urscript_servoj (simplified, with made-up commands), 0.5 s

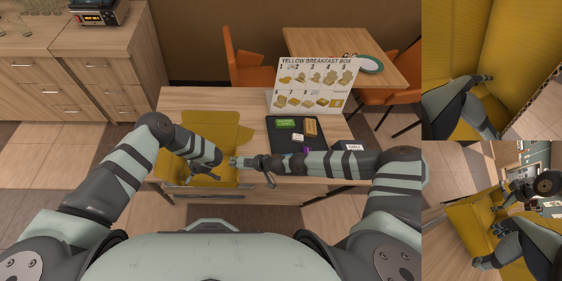R joints 73 51 54 108 0 10 -150, 413 -134 830, 42 2 -91, 3 100 3, 66, tips 13 2 104, 18 85 106, 3 77 105, -10 77 102. L joints 81 -12 38 81 66 14 0, 382 97 781, -37 44 -82, -92 -8 38, 81, tips -6 25 92, 32 -98 99, 24 -116 95, -9 -116 85. Torso joints 838. Base. Head 0 60. Camera 118 -2 1554, 50 0 -87, 0 -100 0
right: servoj([1.2778, 0.8980, 0.9452, 1.8866, -0.0082, 0.1707, -2.6198])
right: rq_move(47)
right: set_thumb([0.013, 0.002, 0.104])
right: set_index([0.018, 0.085, 0.106])
right: set_middle([0.003, 0.077, 0.105])
right: set_ring([-0.010, 0.077, 0.102])
left: servoj([1.4149, -0.2021, 0.6699, 1.4128, 1.1440, 0.2467, 0.0019])
left: rq_move(0)
left: set_thumb([-0.006, 0.025, 0.092])
left: set_index([0.032, -0.098, 0.099])
left: set_middle([0.024, -0.116, 0.095])
left: set_ring([-0.009, -0.116, 0.085])
set_torso([0.838])
set_base([0.000, 0.000, 0.0000])
set_head([0.0000, 1.0460])

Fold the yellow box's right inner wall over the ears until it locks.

right: servoj([1.3686, 0.6475, 1.0762, 1.6822, 0.3596, -0.0141, -2.1088])
right: rq_move(55)
right: set_index([0.017, 0.083, 0.106])
right: set_ring([-0.010, 0.078, 0.102])
left: servoj([1.3892, -0.2177, 0.6533, 1.3944, 1.1403, 0.2646, 0.0092])
left: rq_move(1)
left: set_thumb([0.005, 0.024, 0.096])
left: set_middle([0.022, -0.107, 0.102])
left: set_ring([-0.002, -0.118, 0.082])
set_torso([0.837])
set_base([0.000, 0.000, -0.0002])
